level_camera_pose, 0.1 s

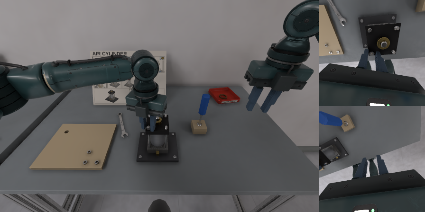R 273 239 304, 0 100 0, 99 0 -17, 28. L -37 338 324, 0 100 -1, 95 0 -31, 21. Base. Head 0 38. Camera 496, 0 62 79, 100 0 0
R568560326500600500599500483028 L491584331500600499595500469021 B500500500 E500500

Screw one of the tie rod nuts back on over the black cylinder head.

L489579331500600500597500478021 E501499
